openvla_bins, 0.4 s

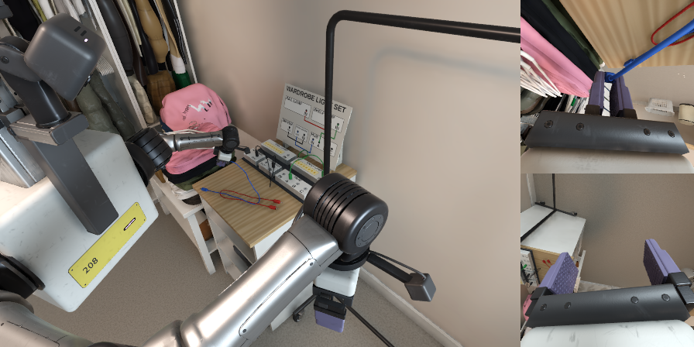R 120 179 461, 12 77 63, -40 62 -68, 94. L -180 -55 1372, -33 55 77, -1 81 -58, 12. Base. Camera 937, -12 -77 -63

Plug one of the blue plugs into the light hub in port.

128 128 128 128 128 128 255 162 111 108 135 133 70 0 128 128 128
